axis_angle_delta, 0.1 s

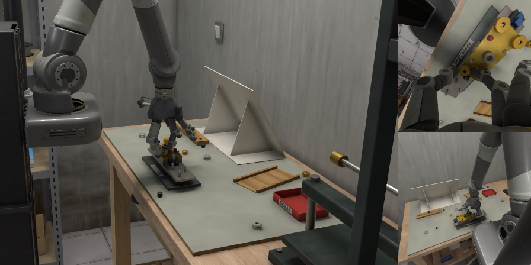R 372 93 106, 0 1 -100, 76 65 1, 26, tips 0 -26 175, 30 120 161, 0 24 178, -30 121 160. Base. Camera 55 -1498 707, 25 91 -32, 97 -25 3

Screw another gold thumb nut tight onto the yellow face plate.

position: 0.0 0.0 0.0; rotation: 0.01 0.13 -0.99 0.3; gripper: 2.7; thumb: 0.0 0.0 0.0; index: 0.0 0.5 -0.4; middle: 0.0 -0.1 0.0; ring: 0.0 0.3 -0.3
base: 0.0 0.0 0.0
